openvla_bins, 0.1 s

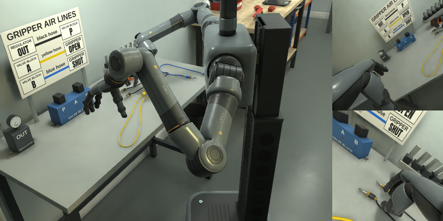R -183 -142 1716, 1 89 46, -88 -21 44, 25, tips 17 26 123, 25 67 125, 6 68 124, -13 40 66. L -187 -1 1055, 6 85 53, 88 20 -43, 96, tips 17 13 122, 29 -106 123, 6 -107 125, -18 -107 121. Base. Camera 1687, -6 -85 -53

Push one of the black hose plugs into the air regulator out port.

125 130 124 128 125 126 67 128 128 128 128 128 128 128 128 128 128 128 128 128 128 128 128 128 128 255 128 128 128 128 128 128 128 128 128 128 128 128 128 128 128
